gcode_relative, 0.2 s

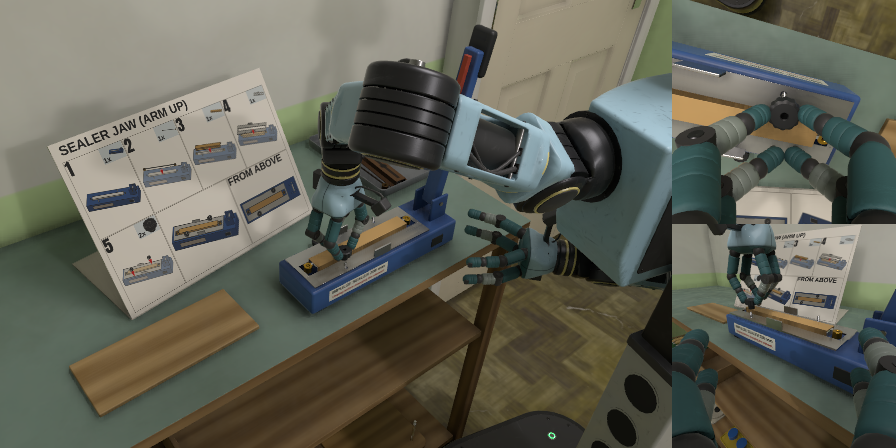R 205 196 93, 56 83 -1, 83 -56 1, 112, tips 19 -66 131, 19 66 131, -19 66 131, -19 -66 131. L 283 417 103, 0 1 -100, -48 88 1, 19, tips 19 18 131, 19 -18 131, -19 -7 127, -19 8 127. Base. Camera -430 750 757, 71 -33 -62, -39 -92 4

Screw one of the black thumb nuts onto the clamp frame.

T2 G91 G1 X-1.0 Y-0.3 Z-0.7 A0.0 B0.0 C0.0 S3.5
